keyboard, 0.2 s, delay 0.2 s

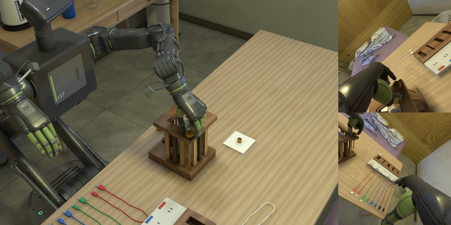R -377 821 880, 0 100 0, 80 0 -60, 96, tips 15 -12 123, 21 106 124, 4 106 125, -13 107 122, -28 104 102. L 38 916 1007, 0 100 1, -75 -1 66, 20, tips 15 -22 124, 15 -72 125, 7 -44 74, -10 -40 66, -22 -40 59. Base. Camera 1128, -2 64 77, 100 3 0

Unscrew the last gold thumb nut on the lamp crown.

L> e21
